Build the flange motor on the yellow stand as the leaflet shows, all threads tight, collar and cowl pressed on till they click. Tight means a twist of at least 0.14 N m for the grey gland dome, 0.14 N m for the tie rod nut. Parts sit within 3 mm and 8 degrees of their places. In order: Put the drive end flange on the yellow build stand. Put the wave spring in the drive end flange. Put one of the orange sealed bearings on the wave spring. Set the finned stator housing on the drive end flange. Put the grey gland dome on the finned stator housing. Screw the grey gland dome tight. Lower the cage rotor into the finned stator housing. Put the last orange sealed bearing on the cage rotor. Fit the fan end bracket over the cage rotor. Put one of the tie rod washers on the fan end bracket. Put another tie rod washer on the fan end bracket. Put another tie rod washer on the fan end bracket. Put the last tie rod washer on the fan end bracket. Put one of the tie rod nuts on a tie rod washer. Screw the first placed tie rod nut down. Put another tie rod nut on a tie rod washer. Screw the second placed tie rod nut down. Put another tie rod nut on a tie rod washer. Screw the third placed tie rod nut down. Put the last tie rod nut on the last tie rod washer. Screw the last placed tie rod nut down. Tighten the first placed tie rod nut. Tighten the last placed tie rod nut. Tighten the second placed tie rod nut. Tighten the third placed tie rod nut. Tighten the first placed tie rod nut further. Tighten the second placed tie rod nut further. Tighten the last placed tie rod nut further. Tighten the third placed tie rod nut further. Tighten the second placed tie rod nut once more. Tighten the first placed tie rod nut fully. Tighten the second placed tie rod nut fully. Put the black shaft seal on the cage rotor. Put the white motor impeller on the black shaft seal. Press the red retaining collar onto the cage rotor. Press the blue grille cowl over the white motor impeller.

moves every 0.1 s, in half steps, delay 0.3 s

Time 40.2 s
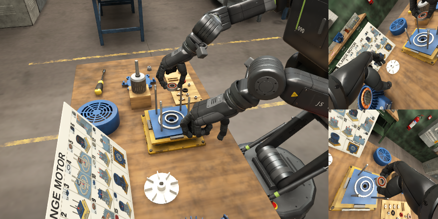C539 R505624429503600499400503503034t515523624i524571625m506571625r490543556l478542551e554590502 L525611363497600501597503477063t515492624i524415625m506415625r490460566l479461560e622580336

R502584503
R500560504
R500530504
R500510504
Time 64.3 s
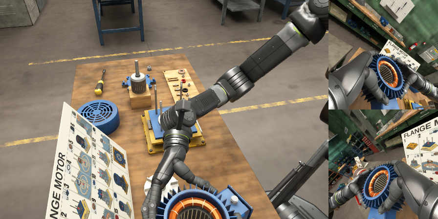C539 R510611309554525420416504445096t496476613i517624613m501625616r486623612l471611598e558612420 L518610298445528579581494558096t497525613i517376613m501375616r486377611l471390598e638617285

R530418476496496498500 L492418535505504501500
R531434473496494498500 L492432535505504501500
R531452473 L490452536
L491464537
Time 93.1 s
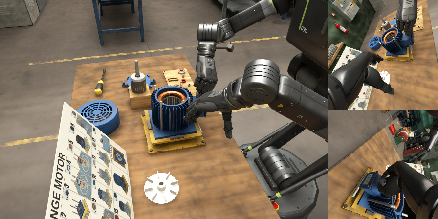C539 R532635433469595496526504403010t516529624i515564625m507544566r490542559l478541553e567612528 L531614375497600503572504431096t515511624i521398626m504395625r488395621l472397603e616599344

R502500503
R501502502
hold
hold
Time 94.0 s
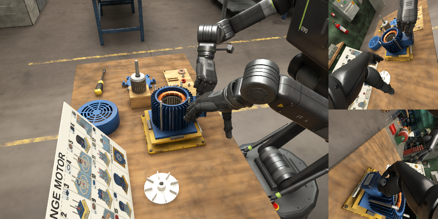C539 R532636433469595496526504403010t516529624i515564625m507544566r490542559l478541553e567612528 L531614375497600503572504431096t515511624i521398626m504395625r488395621l472397603e616599344

Rt500498500i500503500
R502498503t500497500i500503500
Rt500497500i500504500
Rt500497500m500500503r500500502l500500502
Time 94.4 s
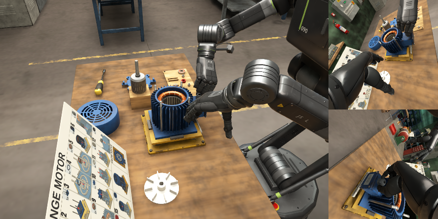C539 R532636433469595496526504403013t515527624i515566626m507544566r490542559l478541553e567612528 L531614375497600503572504431096t515511624i521398626m504395625r488395621l472397603e616599344

Rm500500505r500499505
Ri500501500m500500506
Rt500499500m500500505r500499504l500500502
Rm500500502
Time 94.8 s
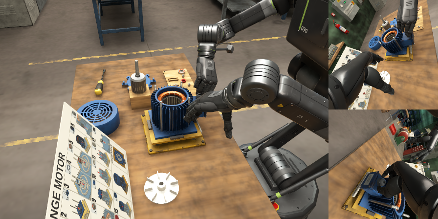C539 R532636433469595496526504403018t515524624i515570626m507544567r490542560l478541554e567612529 L531614375497600503572504431096t515511624i521398626m504395625r488395621l472397603e616599344

R502498503499500503500m499500502r500500502
R502500503498500508500r500500502l500500502
R505500504497500511500
R505500504496500514500l501499503
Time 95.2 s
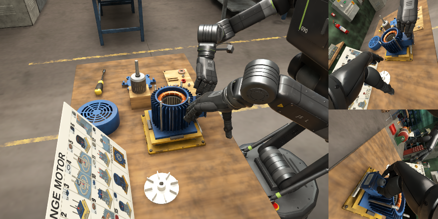C539 R532636433468595496526504403020t515523624i515571626m507544573r490541565l478541556e567613529 L531614375497600503572504431096t515511624i521398626m504395625r488395621l472397603e616599344

R504500502
R501500502499500505500l501499501
R501498502
hold
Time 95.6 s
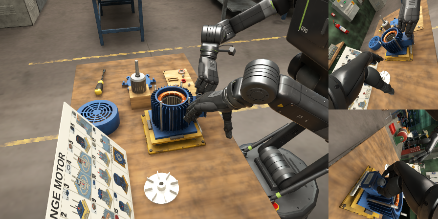C539 R532637434461592494526504403020t515523624i516571626m506543574r490541566l479540559e569614531 L531614375497600503572504431096t515511624i521398626m504395625r488395621l472397603e616599344

hold
R517498506500504500500
R531496510500506500500
R524496521
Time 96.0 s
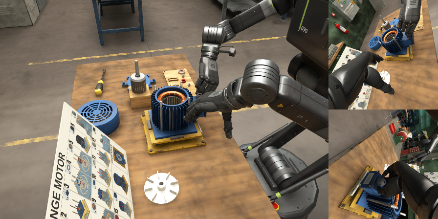C539 R532637434460591493525504403020t515523624i516571626m506543574r490541566l479539559e569614531 L531614375498600503572504431096t515511624i521398626m504395625r488395621l472397603e616599344

R504498530500502500500
R488500519
R479498500
R473496490
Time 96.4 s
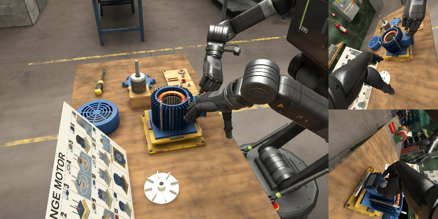C539 R536636437460591495523504403020t515523624i516571626m506543574r490541566l479539559e570615535 L532614375497600503572504431096t515511624i521398626m504395625r488395621l472397603e616599344

R466498494i499500500
R464498502
R470498504i499497499
R488496479i499496499
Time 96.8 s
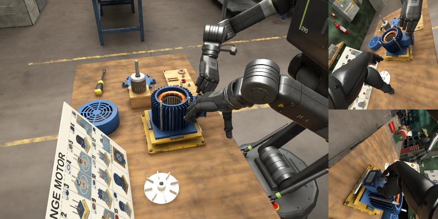C539 R531636436460592495523504403021t515523624i516574626m506544574r490541566l479539559e569614533 L532614374497600503572504431096t515511624i521398626m504395625r488395621l472397603e616599344

R509494451i499495499
R523494459i500498500
R526498492i500499500
R529498514i500501500
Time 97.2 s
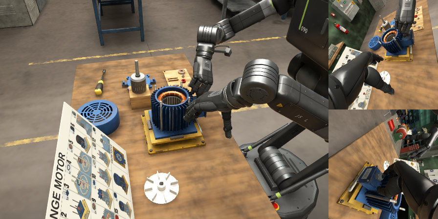C539 R528636433460592495523504403020t515522624i515572625m506543574r490541566l479539559e568613531 L531614375498600503572504431096t515511624i521398626m504395625r488395621l472397603e615599344

R533498513
R537498504t504504500
R533500502
R518500527t504506499i500499500
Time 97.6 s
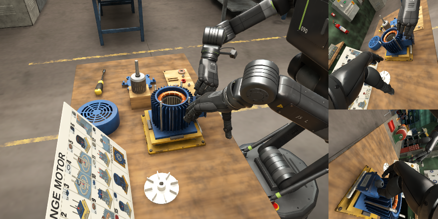C539 R533636431460591495522504403023t512519624i515572625m506543574r490541566l479539559e569614529 L531614375498600503572504431096t515511624i521398626m504395625r488395621l472397603e616599344

R497500555
R482500545t499500500
R477500509
R474498487
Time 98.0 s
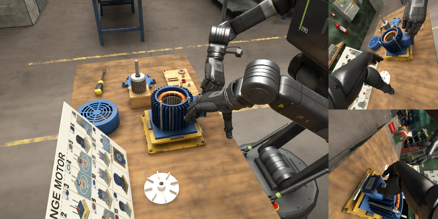C539 R536636436460591495522504403018t517524624i515572625m506543574r490541566l479539559e570615534 L532614374497600503572504431096t515511624i521398626m504395625r488395621l472397603e616599344

R469498490t499499500
R465498504t500499500
R469500506
R485500481i500496500
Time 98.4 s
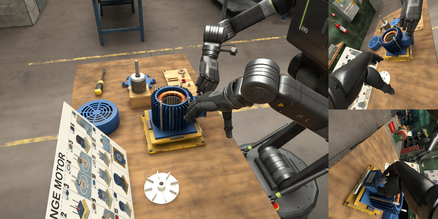C539 R532637436460592494523504403020t515523624i515573625m506544574r490541566l479539559e570615533 L532614375497600503572504431096t515511624i521398626m504395625r488395621l472397603e616599344

R504498451
R520498459i500498500
R527498494
R530496515i500501500
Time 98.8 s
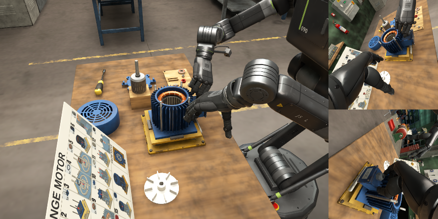C539 R528637431460592495523504403020t515522624i515571626m506543574r490541566l479539559e568613528 L531614375498600503572504431096t515511624i521398626m504395625r488395621l472397603e616599344

R531494514t502502500
R534496503t503503500
R532498500t503504500
R517500525t503505500
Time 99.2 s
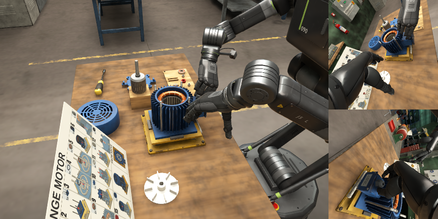C539 R533637431460591495522504403023t513520624i515572626m506543574r490541566l479539559e569615529 L531614375498600503572504431096t515511624i521398626m504395625r488395621l472397603e616599344

R495500551i500499500
R480500541t500501500
R475496510t499499500
R473496490
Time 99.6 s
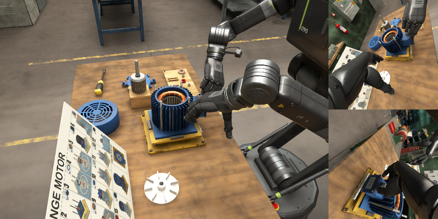C539 R536637434460591495522505403019t516523625i515572626m506543574r490541566l479539559e570616531 L532614374497600503572504431096t515511624i521398626m504395625r488395621l472397603e616599344

R468498493 L502498499
R467498503i499497499
R471498505i499496499
R488498479
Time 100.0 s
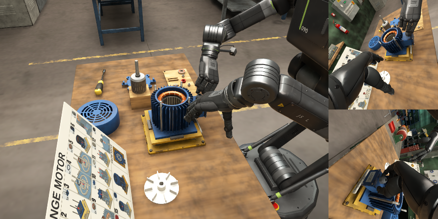C539 R531637436460592495523504403021t515523625i516574626m506544574r490541566l479539559e569614533 L532614374497600503572504431096t515511624i521398626m504395625r488395621l472397603e616599344

R508498449i499496500
R524496458i500499500
R530496492
R532496512
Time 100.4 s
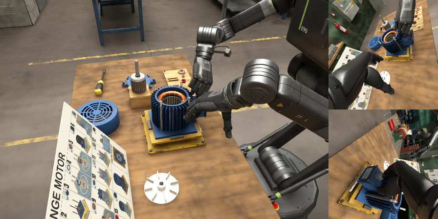C539 R527637433460592495523504403020t515523625i515571625m506543574r490541566l479539559e568613531 L531614375498600503572504431096t515511624i521398626m504395625r488395621l472397603e616599344

R535496512
R537496504t505504499
R535496501t505505499
R517496525t504506499
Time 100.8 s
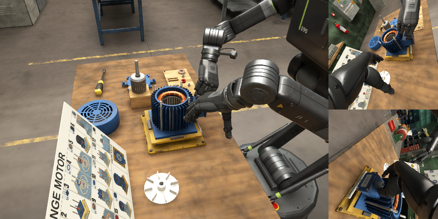C539 R532637431460591495522505403024t512519625i515571625m506543574r490541566l479539559e568614528 L531614375498600503572504431096t515511624i521398626m504395625r488395621l472397603e616599344

R494498554t501503500
R479498544t499500500
R476498511
R474498492
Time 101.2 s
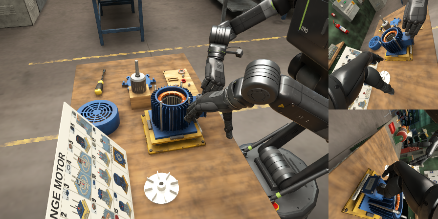C539 R536636435460591495522504403018t517524624i515571625m506543574r490541566l479539559e570615534 L532614374497600503572504431096t515511624i521398626m504395625r488395621l472397603e616599344

R468500493t499499500i499500500
R464500502
R470500504
R488498479i500496500
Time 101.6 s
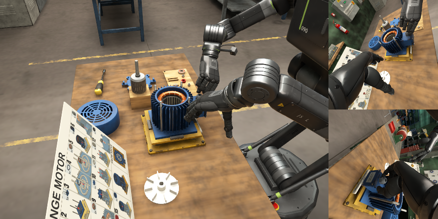C539 R532637436460592494523504403021t516523624i515574626m506544574r490541566l479539559e569614533 L532614374497600503572504431096t515511624i521398626m504395625r488395621l472397603e616599344

R506496450
R514494453i500498500
hold
Ri500500499
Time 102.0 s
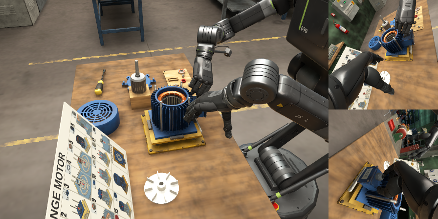C539 R528637431460592495523504403020t515522624i515571626m506543574r490541566l479539559e568613528 L531614375498600503572504431096t515511624i521398626m504395625r488395621l472397603e616599344

Ri500500499
R504498502t501503500i500501500
R512498509t501504500i500500501
R521498516
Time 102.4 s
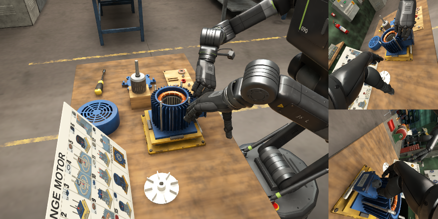C539 R529637429460591495522504403022t515520624i515571625m506543574r490541566l479539559e567613526 L531614375498600503572504431096t515511624i521398626m504395625r488395621l472397603e616599344

R527498515t502504500
R531496510
R535498501t504505500
R533498502t505506499
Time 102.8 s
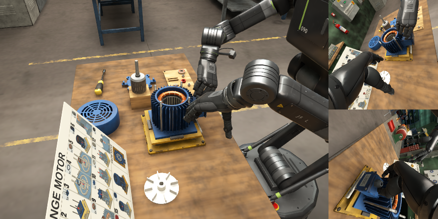C539 R531637431459591495522504403022t512520625i515572626m506543574r490541566l479539559e568614528 L531614375498600503572504431096t515511624i521398626m504395625r488395621l472397603e616599344

R518500527t504507499
R499502554
R483502542t499499500
R476498507t498497500
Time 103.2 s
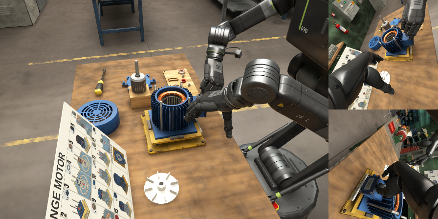C539 R537636432460591495523504403018t517524624i515571626m506543574r490541566l479539559e570615531 L532614375497600503572504431096t515511624i521398626m504395625r488395621l472397603e616599344

R474496487
R470498492i499499499
R467498503
R470496504
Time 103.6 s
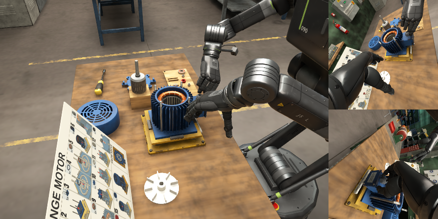C539 R533637436460592494523504403020t515523624i516572626m506543574r490541566l479539559e569614533 L532614375497600503572504431096t515511624i521398626m504395625r488395621l472397603e616599344

R486496476i500496499
R507498448
R521498460i500499500
R526498497
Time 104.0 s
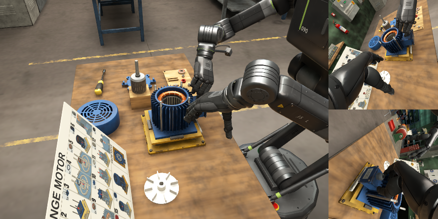C539 R527637435460591495523504403020t515523624i515573625m506544574r490541566l479539559e568613532 L531614375498600503572504431096t515511624i521398626m504395625r488395621l472397603e616599344

R528496516
R534494515
R537494504t505503500
R535498501t505505500
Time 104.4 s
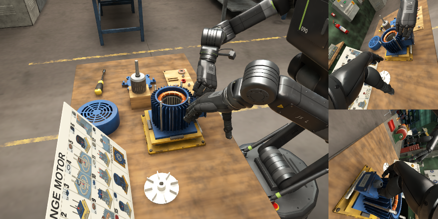C539 R530637430460591495522505403022t512520624i515571625m506543574r490541566l479539559e568613527 L531614374498600503572504431096t515511624i521398626m504395625r488395621l472397603e616599344

R517500525
R496500553t503505500
R480498541t499500500
R478498510
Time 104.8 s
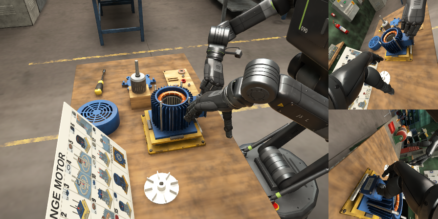C539 R537636431460591495523504403021t516522624i515572625m506543574r490541566l479539559e569615529 L532614375497600503572504431096t515511624i521398626m504395625r488395621l472397603e616599344

R476498491
R470498492t499499500
R466498501i499498500
R471500505
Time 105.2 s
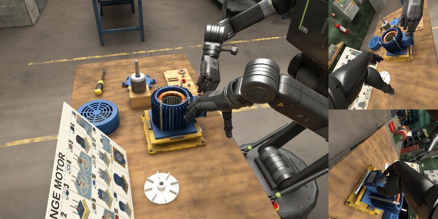C539 R533637436460592494523504403020t516523624i515573625m506543574r490541566l479539559e569614534 L532614375497600503572504431096t515511624i521398626m504395625r488395621l472397603e616599344

R489500481i500496500
R510500453
R525498463i500498500
R527498494i499500500
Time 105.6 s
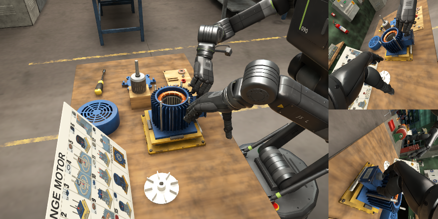C539 R527637435460592495522504403020t515523624i515572625m506543574r490541566l479539559e568613531 L531614375498600503572504431096t515511624i521398626m504395625r488395621l472397603e616599344

R529498514i500501500
R533498513
R534498503t503504500
R531498501t504504500
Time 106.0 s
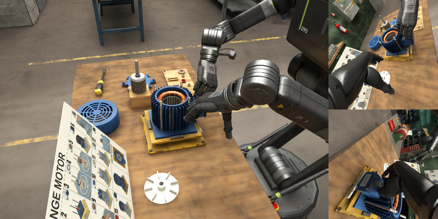C539 R532637431460591495522505403023t512520625i515571626m506543574r490541566l479539559e568614529 L531614375498600503572504431096t515511624i521398626m504395625r488395621l472397603e616599344

R513498527t503505500
R495498556t501501500
R481498543t499499500
R476498511
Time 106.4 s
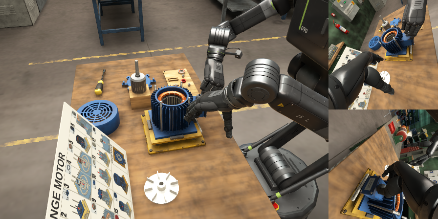C539 R537637433460591495523504403020t516523625i515572626m506543574r490541566l479539559e570615531 L532614374497600503572504431096t515511624i521398626m504395625r488395621l472397603e616599344

R473498490
R468496493i499498500
R464496502
R467496503
